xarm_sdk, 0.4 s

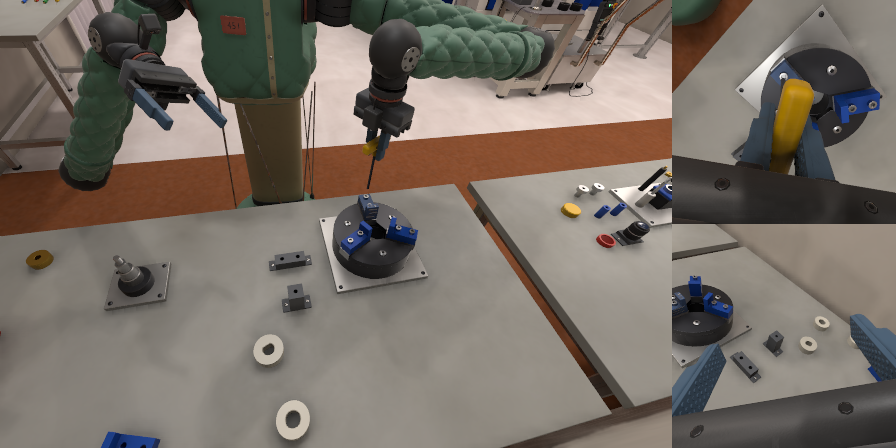R 620 -63 340, 67 65 -36, 74 -52 44, 110. L 588 285 243, -1 0 -100, 75 66 0, 17. Camera 1131 113 648, -64 12 -76, 11 99 6
right.set_servo_cartesian([619.6, -63.0, 340.4, 129.7, -55.4, 99.7])
right.set_gripper_position(850)
left.set_servo_cartesian([588.1, 285.5, 243.4, -179.8, -0.3, 131.0])
left.set_gripper_position(134)

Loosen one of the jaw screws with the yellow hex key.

right.set_servo_cartesian([619.4, -62.9, 340.5, 129.6, -55.5, 99.8])
left.set_servo_cartesian([587.6, 286.7, 230.8, -179.8, -0.2, 131.1])
left.set_gripper_position(0)
